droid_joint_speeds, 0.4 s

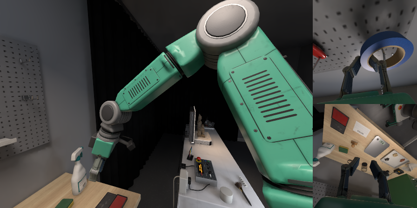R joints 158 11 20 112 -9 -34 -31, 492 -166 381, 22 26 -94, -76 64 0, 30. L joints 149 4 -30 66 10 26 2, 716 588 812, 83 44 34, -47 88 0, 18. Torso joints 495. Base. Head -45 7. Camera 110 -64 660, 70 -70 -13, -71 -70 0

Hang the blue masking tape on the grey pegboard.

[0.00, 0.00, 0.00, 0.01, 0.00, 0.00, 0.00, 0.74, -0.21, 0.08, 0.01, -0.22, 0.03, 0.01, 0.00, 1.00, 0.000, 0.000, 0.000, 0.000, 0.00, 0.00]
